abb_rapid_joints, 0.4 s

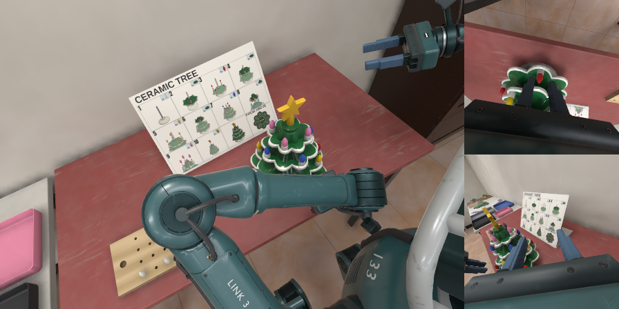R joints 113 82 -90 111 -46 41 -32, 484 -246 1112, 59 77 -26, 79 -61 0, 56. L joints 131 13 -100 131 -83 75 -66, 308 5 931, 43 -2 -90, 4 100 0, 26. Torso joints 258. Base. Camera 128 231 1518, 56 -13 -82, -43 -89 -15
T_ROB_R: MoveAbsJ [112.9,81.5,-89.9,110.5,-45.7,40.6,-31.9], vmax, fine, tool0;
T_ROB_R: g_MoveTo 55.7;
T_ROB_L: MoveAbsJ [130.6,13.2,-100.0,130.9,-83.2,74.5,-66.5], vmax, fine, tool0;
T_ROB_L: g_MoveTo 26.1;
Set_torso [258.3];
Set_base [0.0,0.0,0.0];

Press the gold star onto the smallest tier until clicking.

T_ROB_R: MoveAbsJ [112.9,81.5,-89.9,110.5,-45.8,40.6,-31.8], vmax, fine, tool0;
T_ROB_L: MoveAbsJ [134.1,24.6,-95.8,133.9,-73.5,79.1,-73.3], vmax, fine, tool0;
